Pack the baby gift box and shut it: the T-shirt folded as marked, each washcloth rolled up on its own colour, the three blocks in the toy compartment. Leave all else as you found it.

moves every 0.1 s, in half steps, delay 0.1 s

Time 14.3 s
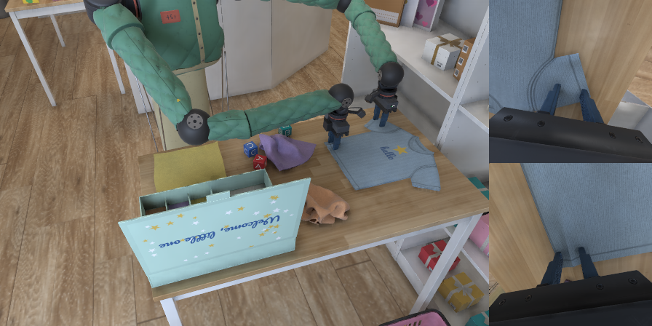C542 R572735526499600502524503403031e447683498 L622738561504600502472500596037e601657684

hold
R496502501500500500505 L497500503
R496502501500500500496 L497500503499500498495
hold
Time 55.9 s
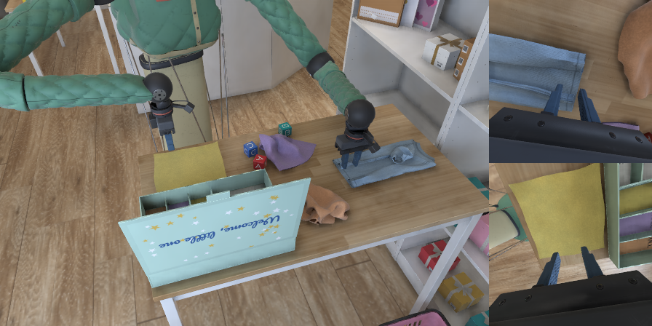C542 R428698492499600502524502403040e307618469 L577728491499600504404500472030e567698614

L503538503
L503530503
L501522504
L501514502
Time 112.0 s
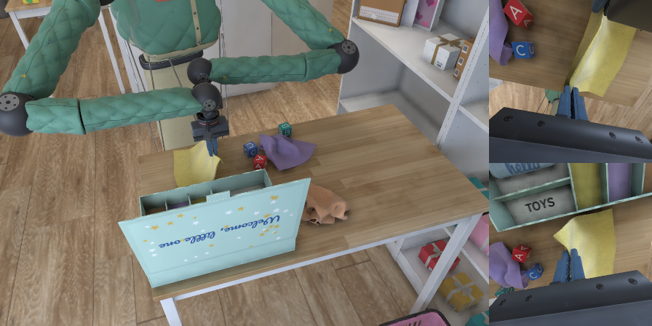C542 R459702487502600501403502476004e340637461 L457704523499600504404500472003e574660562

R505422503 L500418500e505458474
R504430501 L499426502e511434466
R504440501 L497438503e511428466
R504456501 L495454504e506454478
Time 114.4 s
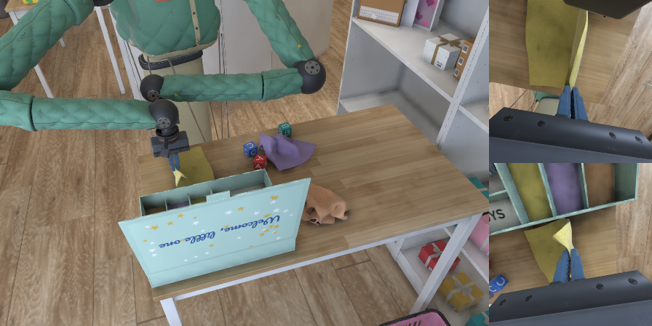C542 R427713478502600501403502476004e309632471 L419714512499600504404501472003e542662536

R460538490 L458540491
R462534492 L463538494
R466530491 L465536493
R469528492 L467532493
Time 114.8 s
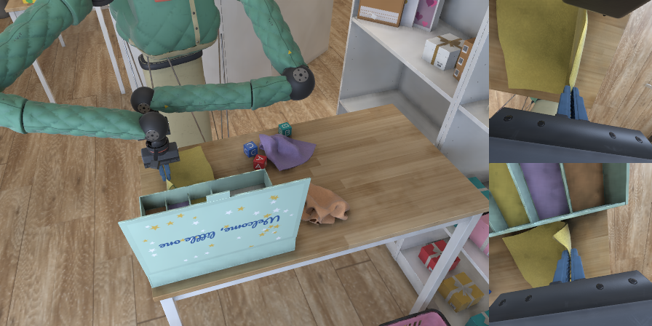C542 R419721476502600501403502476004e302633476 L410723510500600504404501472003e534667534

R472526495 L465530495
R472522495 L470526496
R474520495 L472524495
R476518494 L474522495e471508494
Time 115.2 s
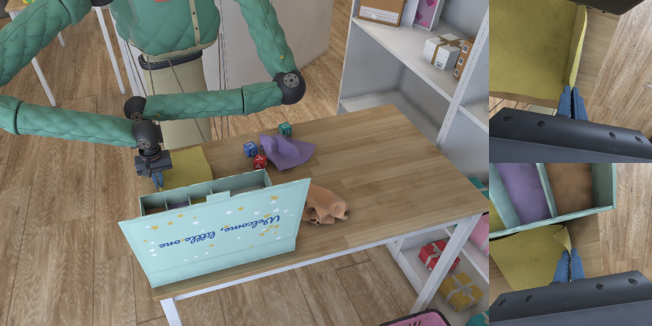C542 R412727474502600501403502476004e297633479 L403730508499600504404501472003e526671534

R478516496 L476520496e473506493
R487508497 L485510498
hold
hold
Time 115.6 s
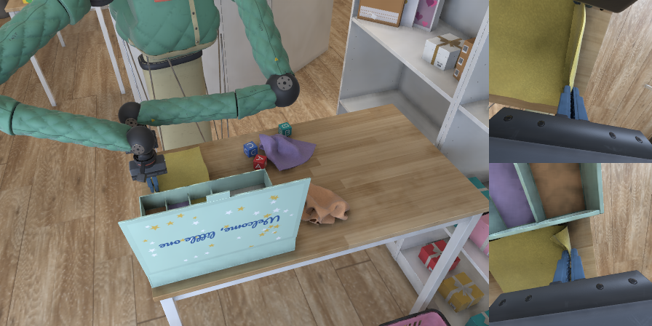C542 R408730473502600501403502476004e294633481 L399733507499600504404501472003e521672532

L503498503
R501496502499500502500 L501498504501500504500
R502492501496500514500 L503492503498500515500
R507486502493500527500e554504464 L507486504493500527500
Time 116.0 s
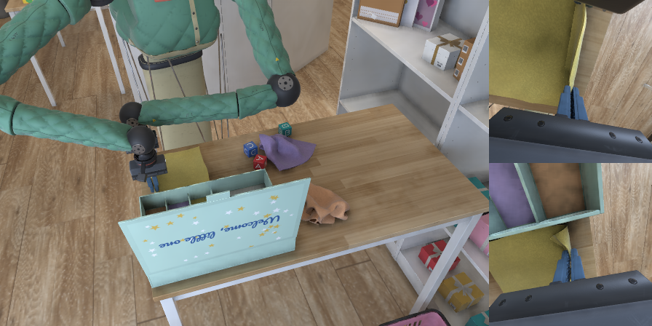C542 R408730473500600501403500476004e294633481 L399733507497600504404498472003e522673533

R513484501491500534500 L514486504491500534500
R513486503489500536500 L514490504489500536500
R512494505487500537500 L512494505489500536500
R511498503487500537500 L512498507489500536500e561524562
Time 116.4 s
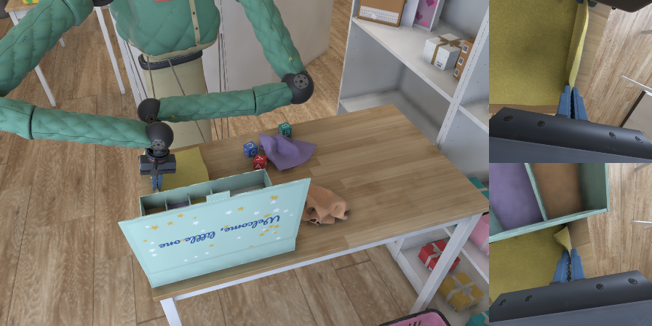C542 R411727473477597494406476476004e306635474 L401731507473596497407474473003e535677542

R509500504490500538500 L510502507489500536500
R509498504489500536500 L512502505489500536500
R510500506489500534500e590502466 L512502507491500534500
R510502506492500529500e592484464 L512504505492500529500
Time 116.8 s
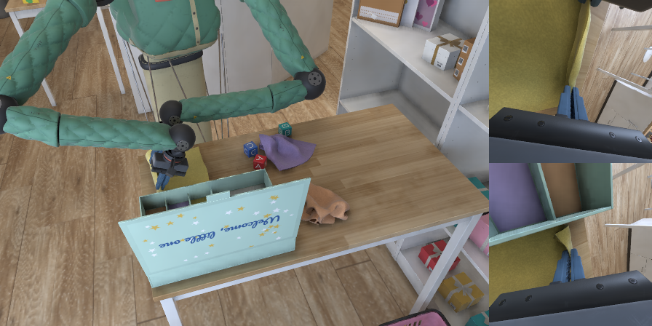C542 R414728474453587487415451479004e323640467 L404732508450586490418449476003e547683557

R509502504493500527500e588476465 L509506504493500527500
R507506504493500527500e591482470 L508510506493500527500
R505508503491500527500e588480473 L507510504492500525500
R503508503492500525500e589480477 L505510505492500525500
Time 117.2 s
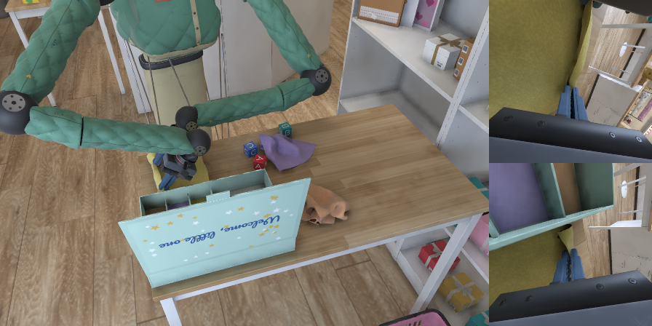C542 R416729475437576483427435482004e341635460 L405734508434574486429432479003e555687569

R502502501496500516500e556486486 L503504503
R501498502498500507500 L501502504499500504500
hold
hold
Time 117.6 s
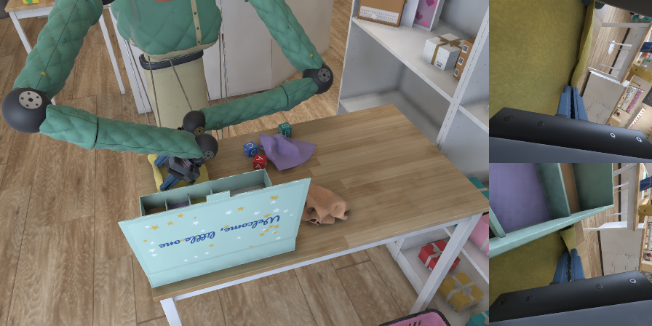C542 R417730475430569481433427484004e352632457 L406735508428567484436426481003e557689575

hold
R501498502500500500515e512494497 L499498502500500500514
R500496500500500500510e517488495 L499498502500500500511
Re519482493 L497496503
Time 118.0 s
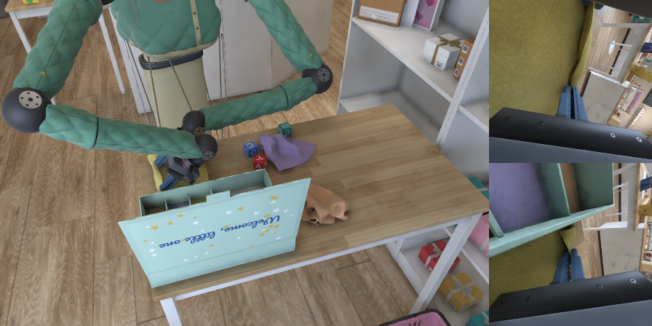C542 R416730475430569481433427484004e352632457 L406735508428567484436426480004e557689576

Re521480492 L497500503500502500500
R501496502
hold
hold
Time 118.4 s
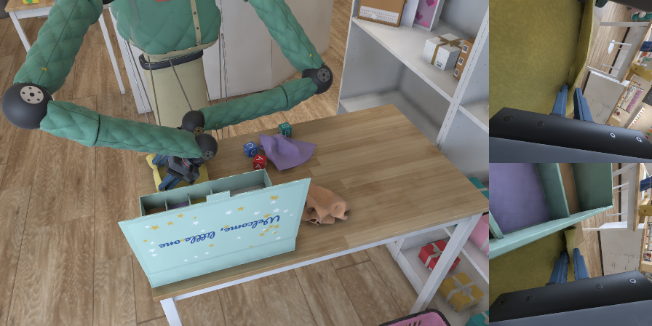C542 R416730475430569481433427484013e355628456 L405735508427567484436426481013e557689575

hold
R503498503e516496498 L503502503
R505498505e524490495 L505502505
R510498506e522494496 L508502506
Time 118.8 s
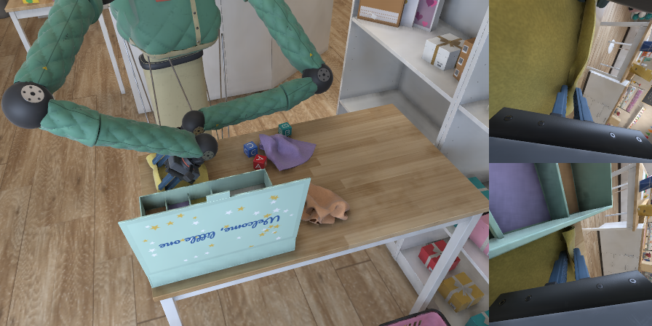C542 R416729475430569481433427484014e356627455 L405735508427567484436426481013e557689575

R510498506 L512502505
R510498506 L512502505
R510498506 L512502505
R510500506 L510502506
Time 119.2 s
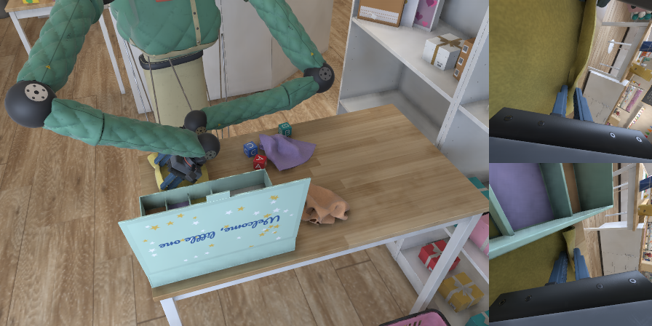C542 R418729475430569481433427484014e358626455 L407735508427567484436425481013e559689576

R508498506 L510502506
R508498506 L510502506
R510498506 L510502506
L507502504
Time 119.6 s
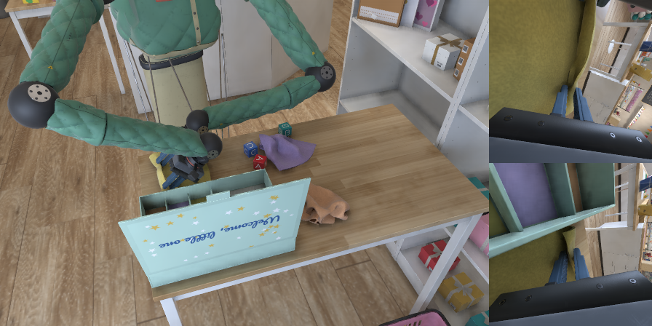C542 R420729476430569481433427484014e360627455 L409734509427567484436425481013e560688577

L505502503
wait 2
R501496502500500500507 L501500502500500500508
R499494502500500500515 L501498502500500500515
R499492502 L501496502
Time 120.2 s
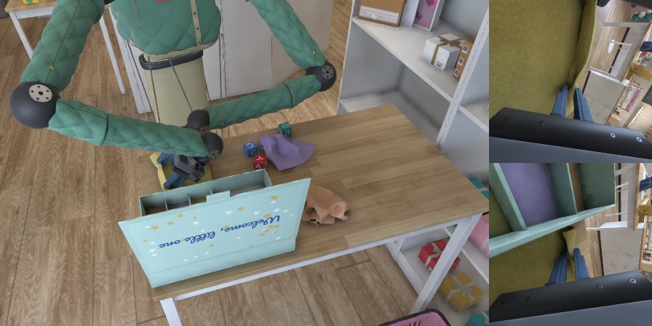C542 R421729476430569481433427484014e361627455 L409734509427566484436425481013e561688577

R499492502500500500516 L501500502501498498512
R498496501 L501500502
R501498502 L505504503501500496500
R514496506501500496500 L519500507502500493500
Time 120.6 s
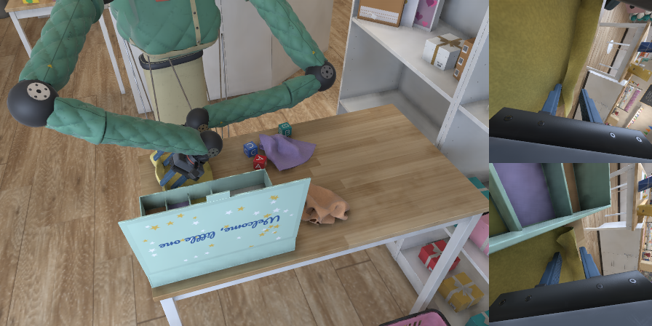C542 R420727476430568481433427484035e360626455 L409733509427566484437425481035e561688577

R528494511503500489500 L532496510503500489500
R535490513503500487500 L537494513503500487500e524470489
R530488512503500489500 L530490512503500487500e519470486
R522486511503500489500 L521486509503500487500
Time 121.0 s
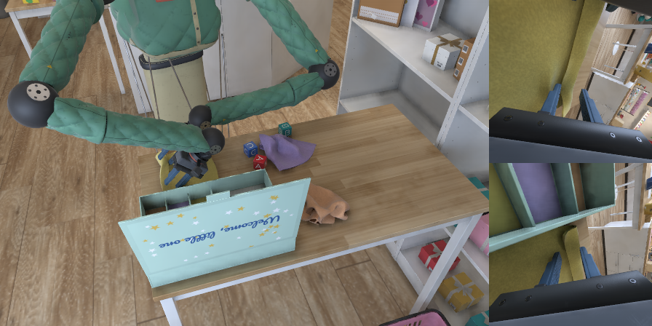C542 R425727477434573482429432483036e360626454 L414732510431571485432430479036e564685577

R514484506504500486500 L512486507504500486500
R505482503505500480500 L505484505507502479500
R500478500506500471500 L501478502508502471500
R498472499509500466500 L494474502509500466500
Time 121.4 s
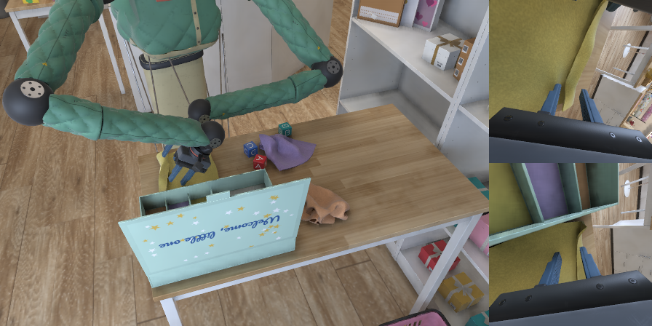C542 R428724478442580485422440481036e356624455 L418730511440579488424439478036e564681572

R496470501509500466500 L494472502509500466500
R496474501509500466500 L494476502509500466500
R496480501509500466500e420486518 L494480502509500466500e455464421
R492486500508500471500 L492484500508500469500e453466428
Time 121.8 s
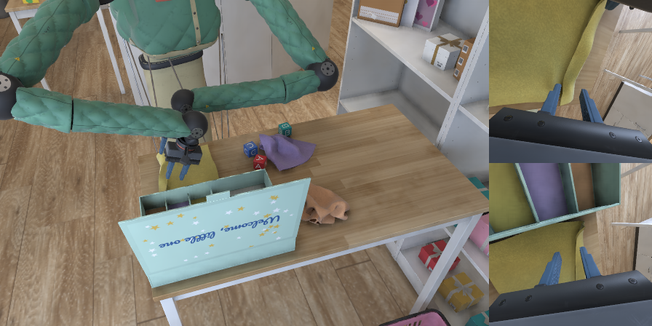C542 R426719477467594491409466477036e333619458 L417724511464593494411464474036e554673553

R487492499507500473500 L489488499507500473500e451472437
R483494499507500473500 L485490498507500473500
R481494497507500473500 L479492498509500473500
R474494495507500473500 L472492495509500473500
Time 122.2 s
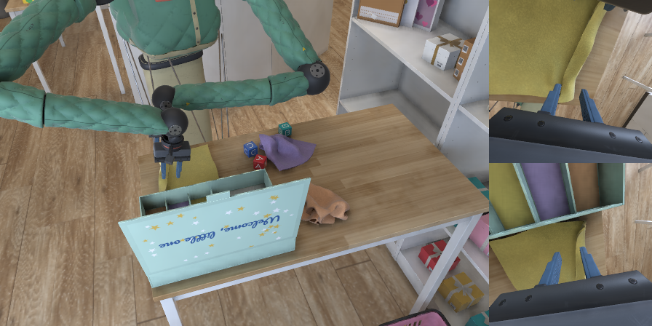C542 R423718477485599496404484476036e320618462 L415722511482598499406482472036e546669543

R474494495508500475500 L474494495508500475500
R483496499504500484500 L483494499504500484500
L496496501
hold
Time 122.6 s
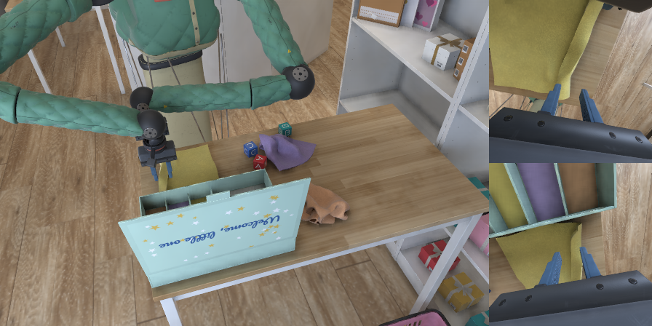C542 R417718475502600501403502475036e305617469 L410721509498600504404500472036e533666533

R505496503500500500500
hold
hold
R496500501 L497498503
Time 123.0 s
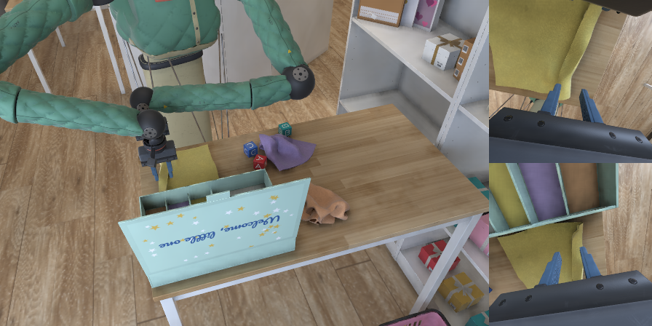C542 R418718475502600501403502475036e305617470 L410721509498600504404500472036e533666533

L497498503
hold
hold
hold
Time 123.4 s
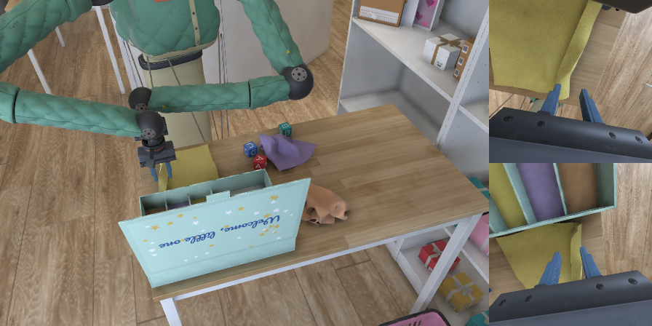C542 R417718475502600501403502476036e304617470 L409722509499600504404500472036e532666533

hold
R490516501503500495497 L502518506500500494496
R479534498504500491494 L503536510503500489493
R474540497503500489500e470510519 L501540510503500489500
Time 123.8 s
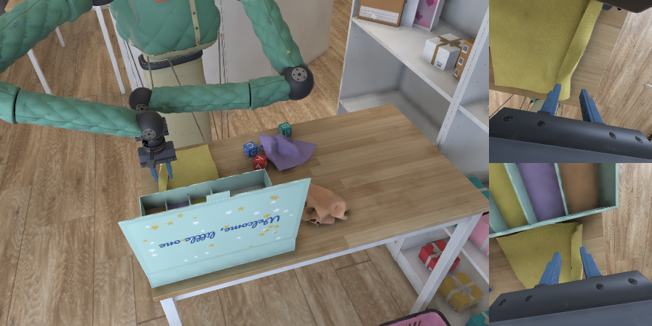C542 R417720475503600502403504475036e303617471 L410723510500600505404502472036e532666532

R479536498503500487494e476508517 L504536507503500489497e482504495
R487530499503500487500 L506534507503500489500e479500491
R494526502503500489500 L504530505503500489500
R499524502 L502526506
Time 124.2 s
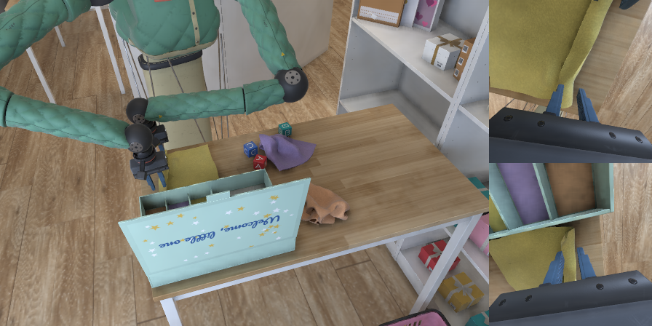C542 R412728474513599504404513476026e297619475 L410732511509599507405511472026e527668532

R501520502499500498500 L501522504499500498500
R501518502 L502520501
R499514502500500500495 L502514501500500500494
R501506504 L503508503
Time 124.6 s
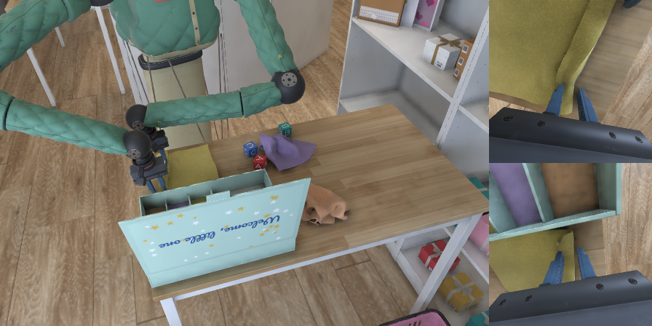C542 R411734474515599505404516476026e296622476 L411737511512599508405514472026e526669532

R505500503500500500494 L505508505500500500489
R507502502 L505508505
R507500502500500500492 L505508505501500502492
R507500502500500500492 L508506506501500502492
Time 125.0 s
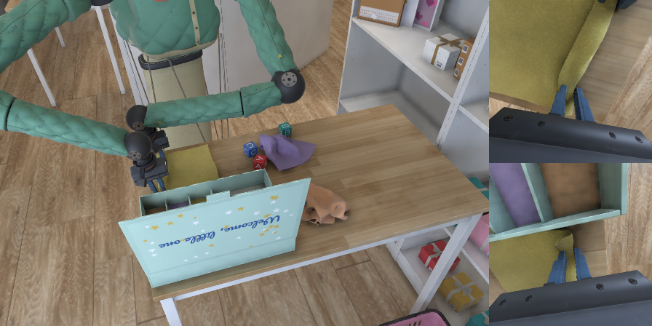C542 R412735474516599505404516476017e297622476 L411737511513599508405515472016e526669532

R507502504498500501497 L508508506498500501496
R507500504 L510508506
R507500504 L510506506500500500495
R507500504 L510506506502500499495
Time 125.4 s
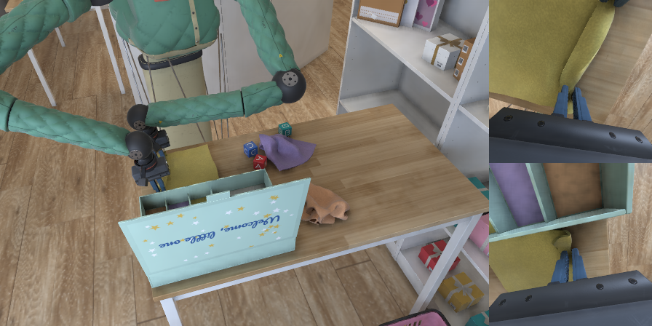C542 R413734474516599504404516476008e297623475 L412737511512599507405514472009e527669532

R507500504
L505508503500500500500
hold
R501500504 L505508503
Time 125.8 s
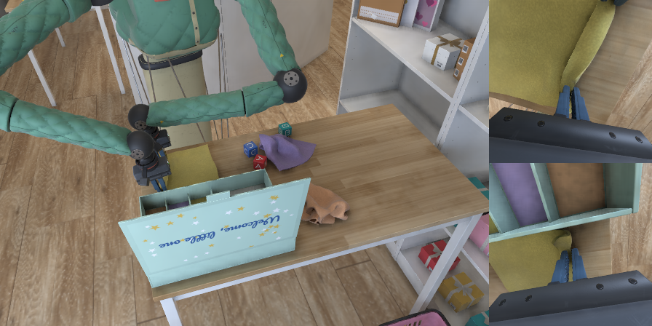C542 R414734474516599504404516476008e298623475 L413737512512599508405514473006e527669533

hold
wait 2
R503490503497500513500 L505498503495500512500
R507480504494500524500 L507490504492500523500
R514476504492500529500e562492462 L510486506491498527500
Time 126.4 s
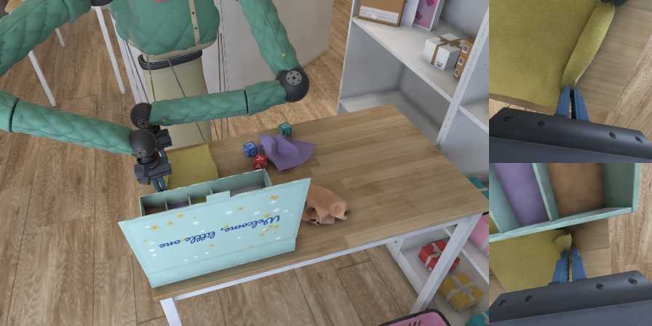C542 R414733474510599503404511476006e300623474 L413736512507600507404508472005e530669534

R514476506492500529500e570494462 L508482506492498529500
R514476506492500529495e573496463 L508482506492500529500
R515482508492500529500e579500463 L510486506492500529500
R519486507490500532500 L513490509492500531500
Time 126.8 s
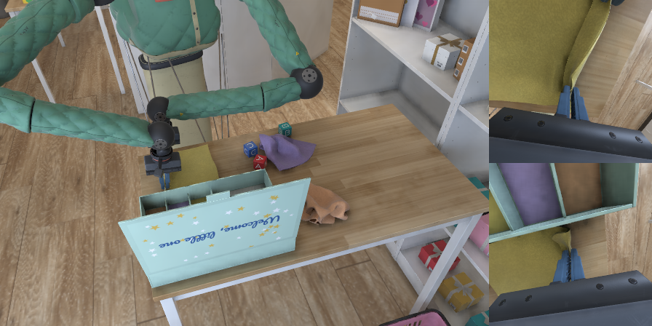C542 R417728475489599497404488476004e313622466 L415733512486599501405486472004e542672542

R523490508491500534500 L517490510491500534500e565512563
R527492509491500534500 L519492509491500534500
R530494510490500532500 L521494509490500532500
R528498511490500532500 L519498507490500532500
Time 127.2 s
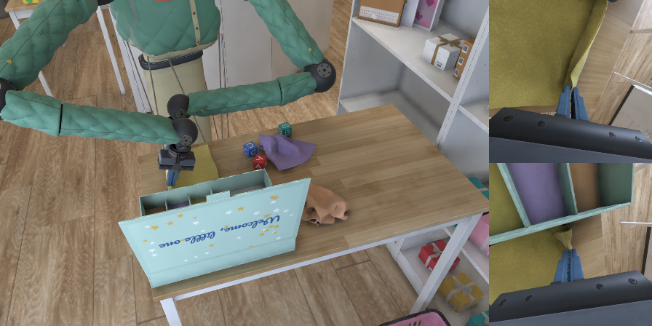C542 R423726476466594491409465477002e332622459 L418732514463593495411463474004e555675555

R523500508490500532500 L517500508490500532490
R521504509492500529500 L514504506490500530500
R519508509492500529500 L512508505492500529500
R517512508492500529500e596516494 L510510506492500529500e534504555
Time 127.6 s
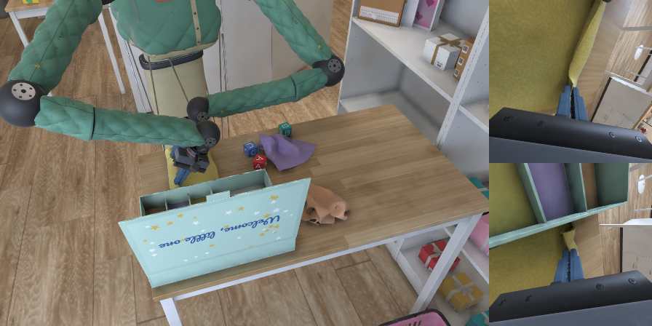C542 R429726478446583486420444480002e352626455 L421732514443581488422442477004e566679571

R515512508491500527500e596504496 L510510506494500529500
R509506504494500516500e566498498 L505506505495500518500
R503500503498500507500
hold
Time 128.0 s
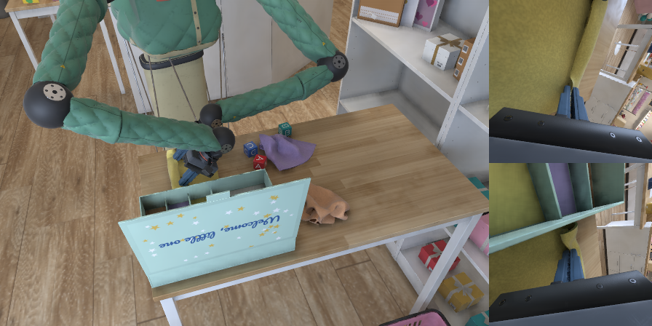C542 R432729479433572482430431484002e369627455 L423735515431571485432429480003e571680581

hold
hold
hold
R501500502 L502496501
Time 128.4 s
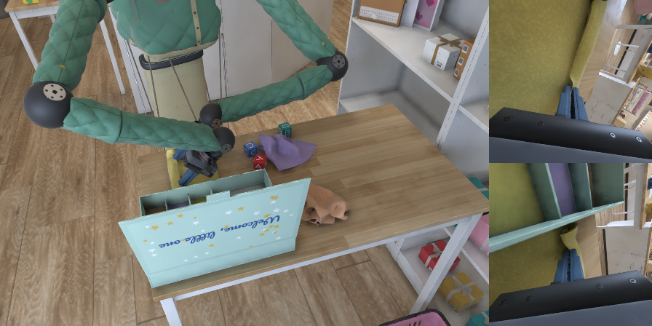C542 R432729479433572482430431483002e369627454 L422735515431571485432430480003e571680582

hold
hold
hold
R501498502 L504498505
R502498501 L510498506
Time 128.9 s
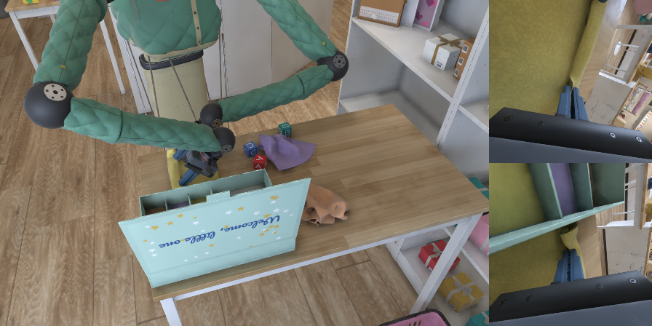C542 R432729479433572482430431483002e369627454 L423734515431571485432430480003e571680582

R505498503 L512496507
R507496502500500500514 L510496506500500500515
R502494501500500500509 L505494503500500500507
R498492501500500500520 L498492501500500500518
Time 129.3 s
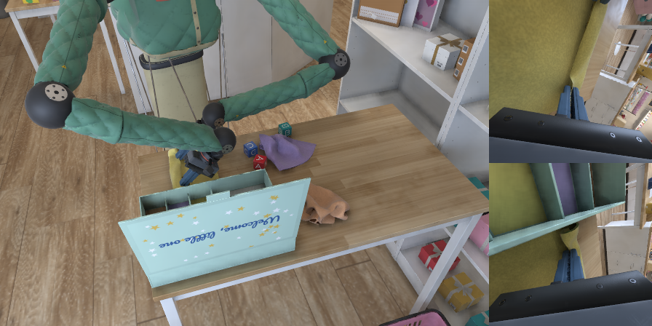C542 R433729479433572482430431483002e370627455 L425734515431571485432430480003e573679583

R494490502 L494490500
R496490501 L494492502
R503492503499500498500 L503492503
R512494507501500498500 L512494507501500498500
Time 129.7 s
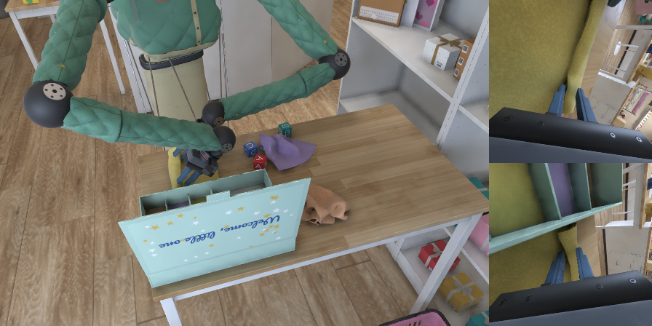C542 R433727479433572482430431483022e369626454 L425733515431571485432430480021e573679583

R517496508501500496500 L517496508501500496500
R516496504501500496500 L515496508501500496500
R511494503501500496500 L512494505501500496500
R507492504502500493500 L507492504502500493500
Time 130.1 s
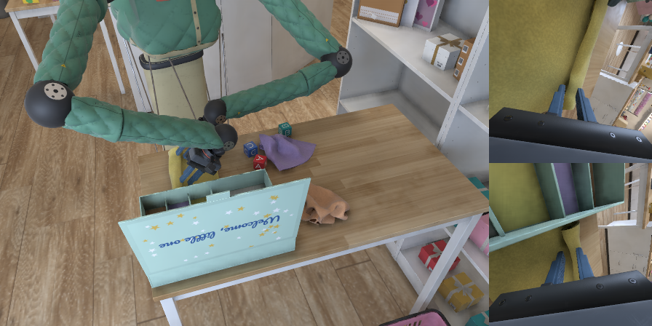C542 R435727480435574483428433483022e370626454 L428732516433573485430431479021e575677584

R503488503505500482500 L503488503505500482500
R501484502508500471500 L501482502508502471500
R498478501509500464500 L498476501511500464500
R496474501510500462500 L496474501510500462500e469466413
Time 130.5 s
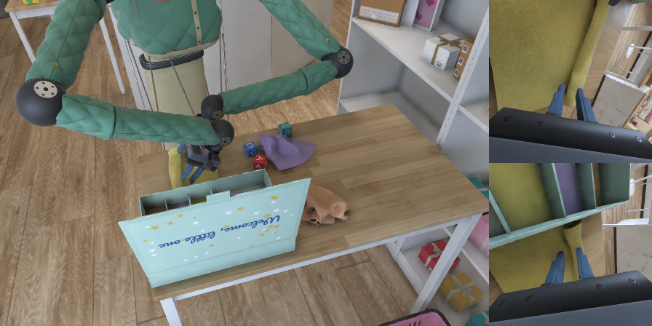C542 R437725480445582486420443480022e363624454 L429730517442581488423441477021e574675578

R499476502511500464500 L499476502510500462500e465464412
R501482502511500464500 L501482502510500462500e460466416
R498488501509500464500 L496488501511500464500e450472416
R490494501509500464508 L489494499511500464508
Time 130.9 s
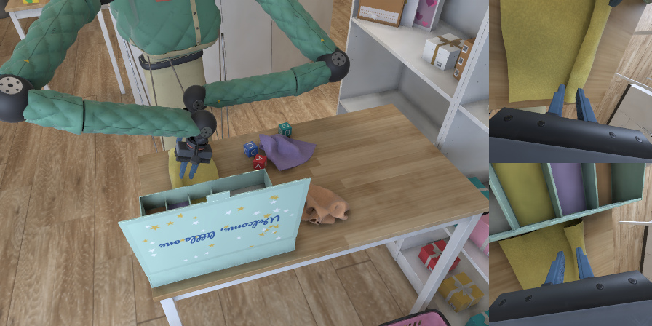C542 R436721480469595492408468477022e344621456 L430726517466594495410466473021e566668561

R481496499509500466500 L478496496511500464500
R469496494511500466500e398496535 L469496492511500464500
R463498494511500466500e391494541 L460498492509500466500
R460498492509500466500e396494546 L460498492508500469500
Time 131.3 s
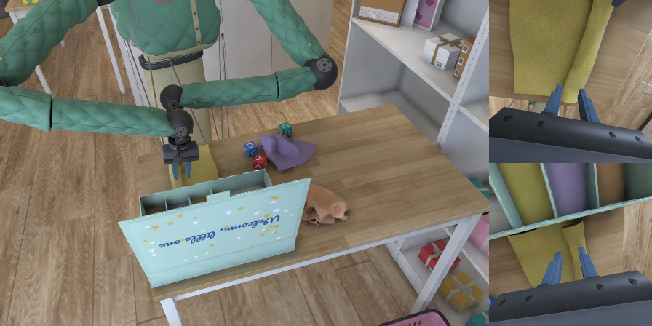C542 R430721478498600500403498475030e317620464 L424725515495600503404496472029e546664539

R476498496504500478500 L475498499507500479500
R494496500 L494496500502500491500
hold
hold
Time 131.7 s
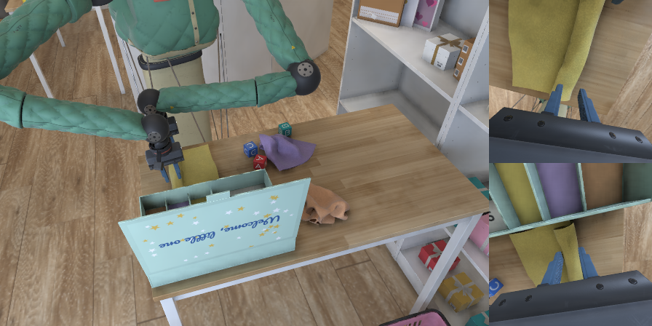C542 R425722477511599503404512475030e308620468 L420725514507599507405509472029e539663534

hold
hold
L495496504
R497496503
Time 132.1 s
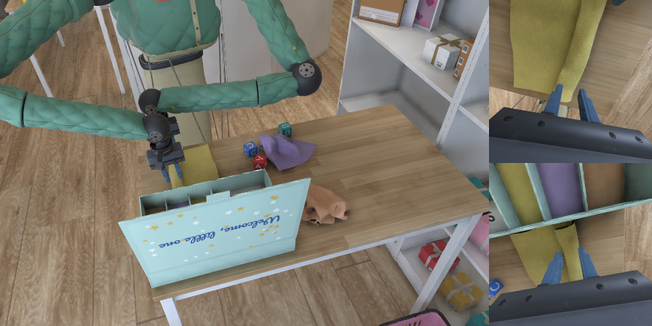C542 R425722477511599503404511476030e308620469 L420725514507600507405509472029e538663534

R499496504
hold
hold
hold
